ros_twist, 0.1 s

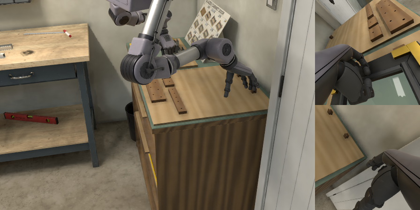R 257 -318 172, -1 -10 -100, 100 5 -2, 96, tips 15 -12 123, 26 105 124, 5 106 125, -16 106 122, -40 102 103. L 354 389 33, 0 0 -100, 9 100 0, 1, tips 16 -34 108, 22 -55 110, 5 -44 66, -12 -42 59, -27 -39 54. Base. Camera -613 -1240 843, 42 76 -51, 86 -50 -4

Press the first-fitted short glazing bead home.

right_twist: {linear: {x: 0.000, y: 0.000, z: 0.000}, angular: {x: 0.00, y: 0.00, z: 0.00}}
right_gripper: {position: 0.096}
right_thumb: {thumb_x: 0.000, thumb_y: 0.000, thumb_z: 0.000}
right_index: {index_x: 0.000, index_y: 0.000, index_z: 0.000}
right_middle: {middle_x: 0.000, middle_y: 0.000, middle_z: 0.000}
right_ring: {ring_x: 0.000, ring_y: 0.000, ring_z: 0.000}
right_little: {little_x: 0.000, little_y: 0.000, little_z: 0.000}
left_twist: {linear: {x: -0.002, y: 0.001, z: 0.011}, angular: {x: 0.00, y: 0.00, z: 0.00}}
left_gripper: {position: 0.000}
left_thumb: {thumb_x: 0.000, thumb_y: 0.000, thumb_z: 0.000}
left_index: {index_x: 0.000, index_y: 0.000, index_z: 0.000}
left_middle: {middle_x: 0.000, middle_y: 0.000, middle_z: 0.000}
left_ring: {ring_x: 0.000, ring_y: 0.000, ring_z: 0.000}
left_little: {little_x: 0.000, little_y: 0.000, little_z: 0.000}
cmd_vel: {linear: {x: 0.000, y: 0.000}, angular: {z: 0.00}}
